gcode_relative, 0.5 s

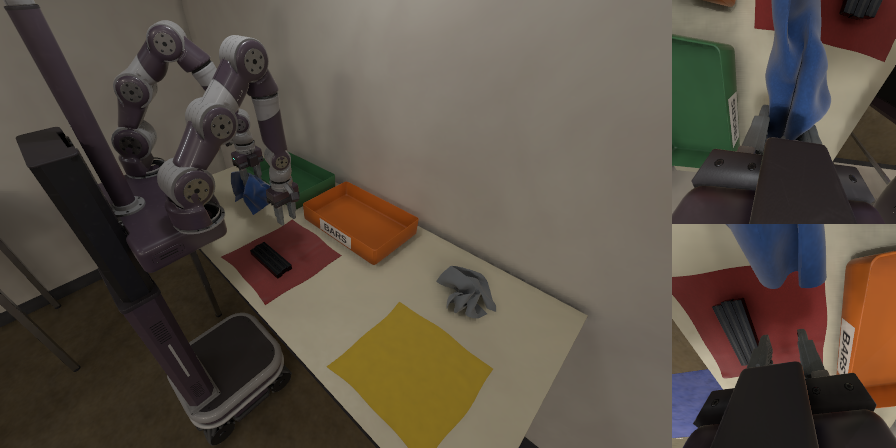R 327 -185 115, 0 1 -100, 100 0 0, 38. L 336 21 167, 0 0 -100, -100 1 0, 40. Base. Camera -132 -927 760, 53 58 -62, 72 -69 -3

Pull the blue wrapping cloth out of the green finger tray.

T2 G91 G1 X0.0 Y0.0 Z0.0 A0.0 B0.0 C0.0 S34.1
M100 (base) -18.2 11.1 -0.1
